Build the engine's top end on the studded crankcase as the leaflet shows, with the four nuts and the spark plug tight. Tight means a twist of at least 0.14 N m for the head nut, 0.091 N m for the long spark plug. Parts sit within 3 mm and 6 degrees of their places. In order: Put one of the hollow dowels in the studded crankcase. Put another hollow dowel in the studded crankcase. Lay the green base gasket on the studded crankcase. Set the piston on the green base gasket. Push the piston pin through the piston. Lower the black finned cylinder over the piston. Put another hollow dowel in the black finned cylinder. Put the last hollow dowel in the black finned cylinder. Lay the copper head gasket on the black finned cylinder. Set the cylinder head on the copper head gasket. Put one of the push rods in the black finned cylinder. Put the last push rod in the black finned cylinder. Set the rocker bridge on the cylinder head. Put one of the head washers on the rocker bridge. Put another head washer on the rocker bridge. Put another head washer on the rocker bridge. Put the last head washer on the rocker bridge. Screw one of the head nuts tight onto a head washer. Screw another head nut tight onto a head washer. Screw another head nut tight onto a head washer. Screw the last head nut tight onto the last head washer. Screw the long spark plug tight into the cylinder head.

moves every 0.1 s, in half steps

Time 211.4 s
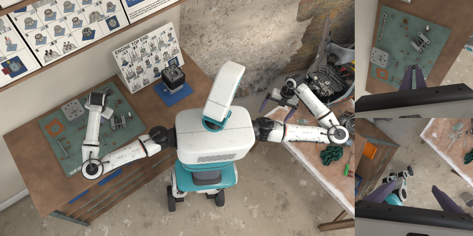C563 R640826416492598480592500461128e684772364 L410820406484598510589519458010e420776325

L576470577504512499500
L577470577504512499500
L577470577504512499500
L577472577504514499500
L576476577503514497500
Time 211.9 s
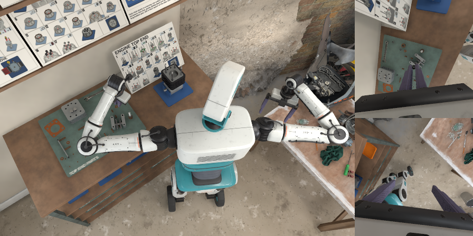C563 R640826416492598480592500461128e684772364 L432812427486598515583520448010e411777352

L578476575501512496500
L580476576501512496500
L580476576501512496500e518490616
L582476574499512496500e525476605
L582470576499514496500e534468601
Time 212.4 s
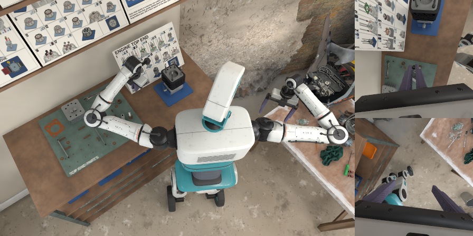C563 R640826416492598480592499461128e684772364 L454806447491598515577516439010e414776386

L582470576497514495500e541454591
L580472576497512495500e546442578
L580474574497512495500e551438567
L578478573495514495500e557436560
L578480575495514495500e564434555
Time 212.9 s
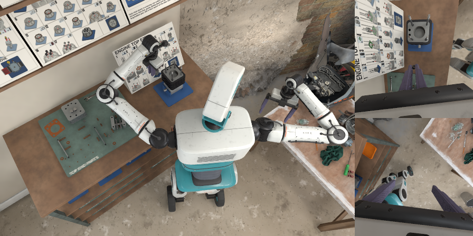C563 R640826416492598480592500461128e684772364 L476798467497599510570509429010e429761408

L578484575495512495500e575442556
L578486573493512496500e585450556
L578488575492512498500e596468561
L576490575492512498500e604482561
L568496565494512499500
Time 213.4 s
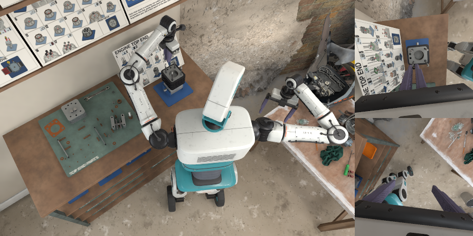C563 R640826416492598480592500461128e684772364 L497795487500600502562501422010e454749425

L557496552496510499500
L538500536496506499500
L521504524499504498500
L509512513
L505516505
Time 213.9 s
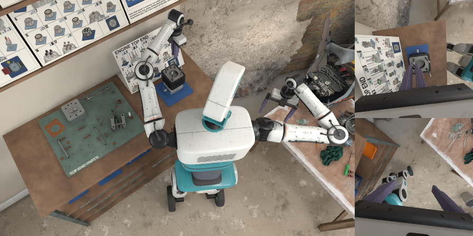C563 R640826416492598480592500461128e684772364 L505796494501600500558499419010e470750431

L501518502
L500518502
L500512500
hold
L500500500
hold
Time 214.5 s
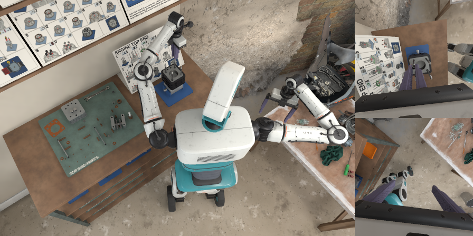C563 R640826416492598480592500461128e684772364 L505799494501600500558499419010e469752431

hold
L498504500
L496508499500500498500
L496510501
L498510501
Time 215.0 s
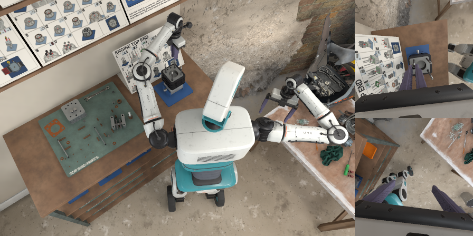C563 R640826416492598480592500461128e684772364 L504800495502600500558499419010e467752431

L500508500
L500506498
L500506500
L500506500
L500506500
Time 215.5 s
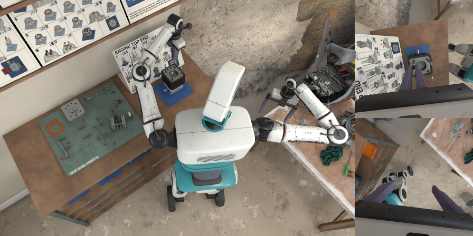C563 R640826416492598480592500461128e684772364 L505802494502600500558499419010e467753431

L500506500
L500506500
L500506500
hold
hold
hold
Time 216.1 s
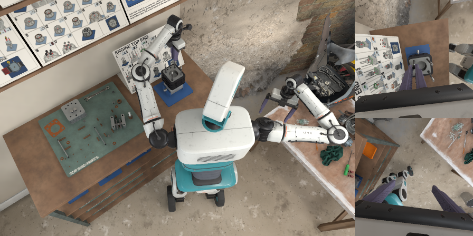C563 R640826416492598480592500461128e684772364 L504803494502600500558499419010e466754432

L500520500
L500540500
L500550502
L500550502
L500548500
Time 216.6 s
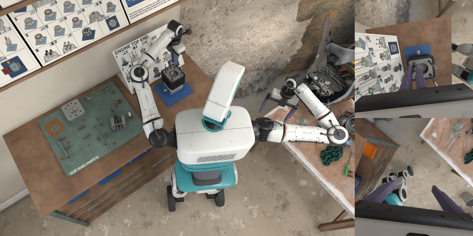C563 R640826416492598480592500461128e684772364 L505813494501600500558499419010e463758432

L498546500
L500538500
L500528500
L500518500
L498514500
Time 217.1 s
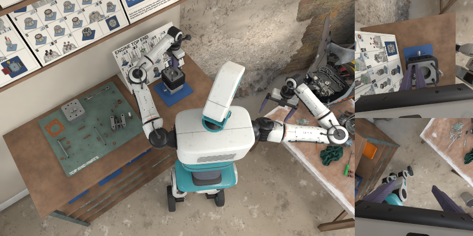C563 R640826416492598480592500461128e684772364 L505822494502600500558499419010e461762433

L500512500
L498516500
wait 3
L500504502500500500515
L500502502500500500509
hold
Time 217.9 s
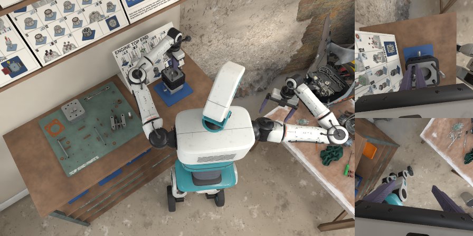C563 R640826416492598480592500461128e684772364 L505824494502600500558499419010e461763433

L498498500
L498488500
L500476500
L502472500
L500476500
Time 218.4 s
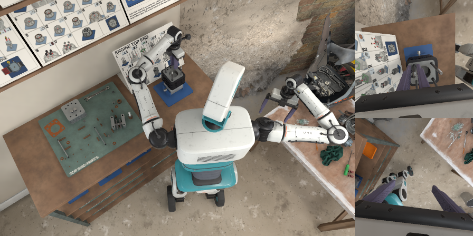C563 R640826416492598480592500461128e684772364 L504820494502600500558499419019e461762432

L500486500
hold
hold
L500468500
L500436500
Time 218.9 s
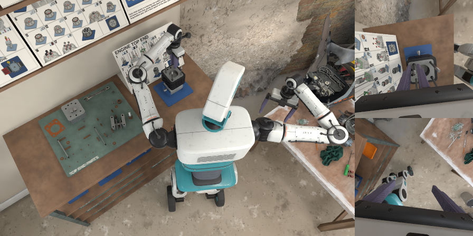C563 R640826416492598480592500461128e684772364 L504816494502600500558499419019e462760432

L500418500
L494418499
L468434486502498500500
L439456470504494501500
L416480456506492501500
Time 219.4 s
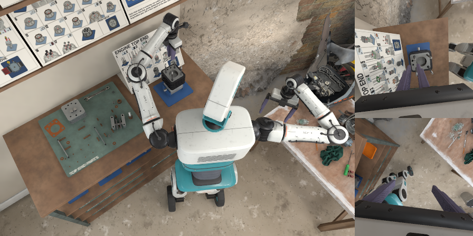C563 R640826416492598480592500461128e684772364 L498797491502600502560501420019e460752428

L410498448508492502500
L409506444508490502500e401506434
L407508444508490502528e409508428
L405514445505486503500
L405518445505482503540
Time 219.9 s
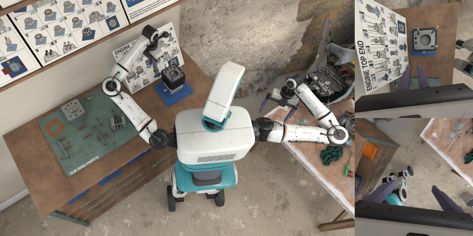C563 R640826416492598480592500461128e684772364 L472798477499599511568508427019e434754410

L406520447507482504540
L406520449507480504540
L404520449505478505540
L404522449505478505526
L404524449507476504500
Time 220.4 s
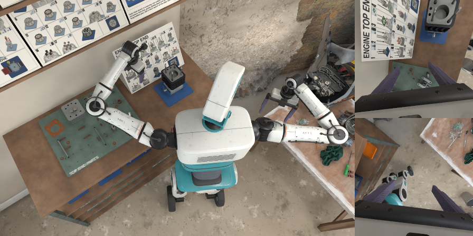C563 R640826416492598480592500461128e684772364 L446804463493598517580516442100e418763389

L404526449507474504500
L403526451505474503500
L403528453505474503500
L405532453505472503500
L406534454508470502500
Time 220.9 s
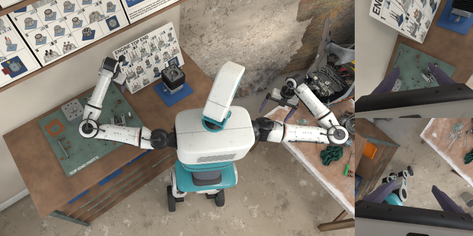C563 R640826416492598480592500461128e684772364 L419811450485597521591521465100e411774368

L405532458508470500500
L405530462506468500500
L404530463506468501500
L405532462508468502500
L405534460508468500500e506526460
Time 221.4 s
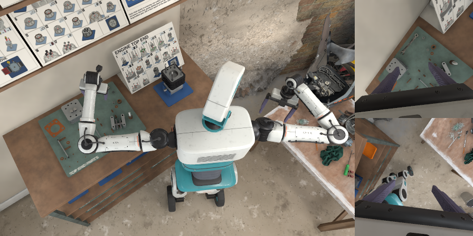C563 R640826416492598480592500461128e684772364 L393820439479595523597523495100e411782353

Re500500500 L405536462509466498500e508526469
L403536467509466496500
L401536467509466496500
L400538462509466496500
L402536463509468496500
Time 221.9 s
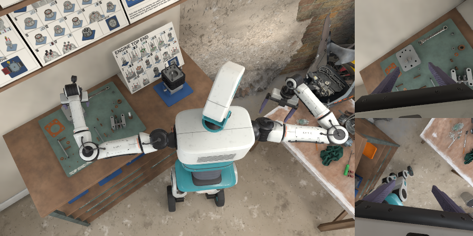C563 R640826416492598480592500461128e684772364 L366830429476594523594517528100e412786347

L404536463509468496500
L407536466511466497500
L409536469512464495500
L409534469512466495500
L413532470512468495500
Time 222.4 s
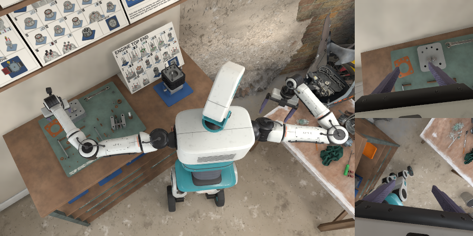C563 R640826416492598480592500461128e684772364 L340840419474594524582508557100e411784350

L420530472512470495500
L439526480509476496500
L461522490507482498500
L476526496
L484532496
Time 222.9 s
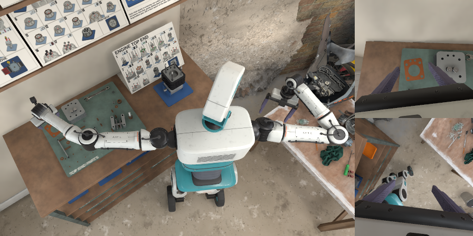C563 R640826416492598480592500461128e684772364 L326848414474593526569499572100e411781361

L490536498
L496536501
L498522501
hold
L500500500
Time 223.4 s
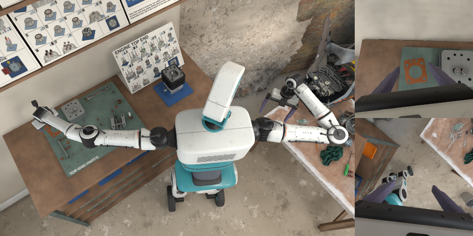C563 R640826416492598480592500461128e684772364 L325855414473593526569500572100e411782364

hold
L500504500
L504518501500498500500
L506534501
L502538500
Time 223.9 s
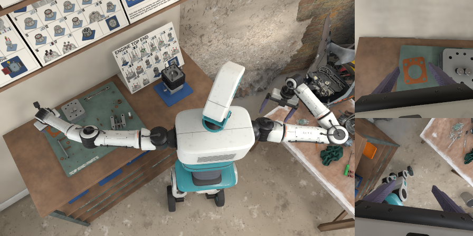C563 R640826416492598480592500461128e684772364 L325860414473593526568500573100e411783364

L500532500
L500524498
L500516500
hold
L500502500
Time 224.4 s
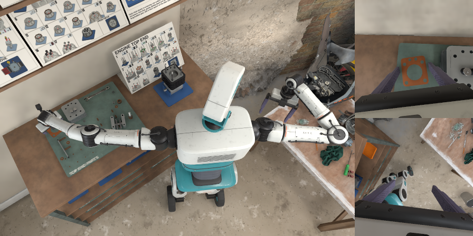C563 R640826416492598480592500461128e684772364 L325864414473593526569500573100e411784366

hold
L500500500500500500460
L500500500500500500460
L500500500500500500460
hold
L500500500500500502460
L500500500500500500490
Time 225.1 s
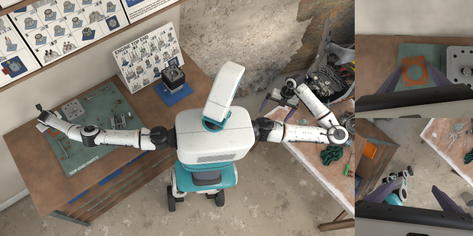C563 R640826416492598480592500461128e684772364 L325864414472593526568500573087e411784365

L500502500500500500490
L500502500500500500490
hold
hold
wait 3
L502468500
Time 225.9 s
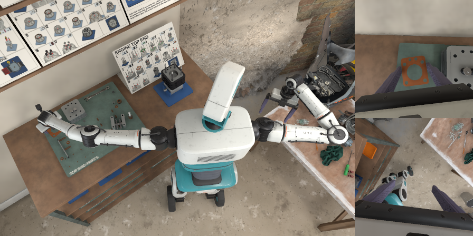C563 R640826416492598480592500461128e684772364 L325864413473593526568500573087e411784366

L504434501
L506414501
L510414502
L526422513501500502500
L546432522504500507500
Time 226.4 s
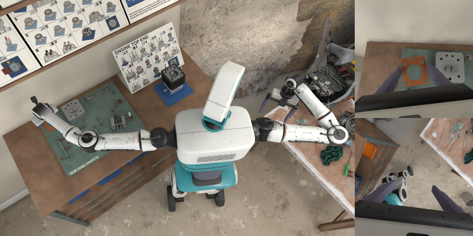C563 R640826416492598480592500461128e684772364 L328844415472592526568500573087e411782356

L565448529505500512500
L579466532507502512500e515528434
L588476537509502515500
L595476538511502515500
L599476541511502513500
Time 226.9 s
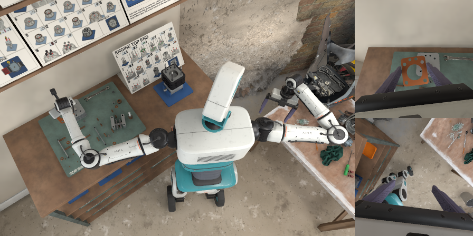C563 R640826416492598480592500461128e684772364 L349833423459585533568505573087e415788338

L600474544511502513500e510510476
L597472549510502511500e504508491
L596470553511504507500e499504506
L595470555511504505500
L593468556511504505500
